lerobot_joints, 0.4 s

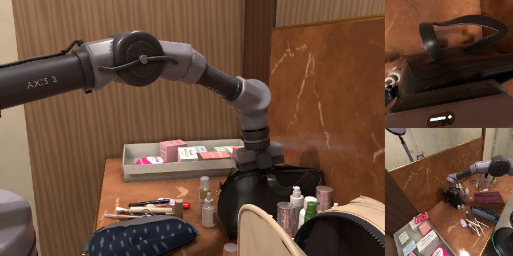R joints -22 70 45 -27 68 99, 663 222 66, 16 -6 -99, 99 -3 16, 33. Torso joints 120. Camera 325 -524 443, 19 95 -23, 98 -20 0
{"j1.pos": -22.0, "j2.pos": 70.2, "j3.pos": 44.9, "j4.pos": -26.7, "j5.pos": 68.2, "j6.pos": 99.0, "grip.pos": 30, "t1.pos": 120.3}

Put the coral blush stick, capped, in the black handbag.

{"j1.pos": -21.9, "j2.pos": 70.5, "j3.pos": 44.3, "j4.pos": -26.7, "j5.pos": 68.4, "j6.pos": 98.3, "grip.pos": 44, "t1.pos": 120.2}
